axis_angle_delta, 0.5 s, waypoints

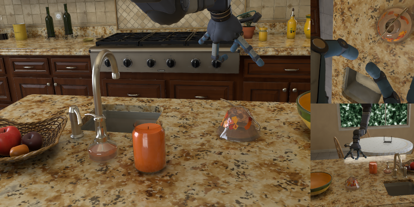R 644 -199 1187, 50 -15 -86, -67 57 -48, 22, tips 0 -19 133, 115 0 129, 0 19 132, -115 0 129. Base. Camera -435 -234 1411, 91 24 -33, 24 -97 -5

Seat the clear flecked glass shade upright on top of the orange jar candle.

position: 0.0 0.0 -12.8; gripper: 2.2; thumb: 0.0 0.0 0.0; index: 0.0 0.0 0.0; middle: 0.0 0.0 0.0; ring: 0.0 0.0 0.0
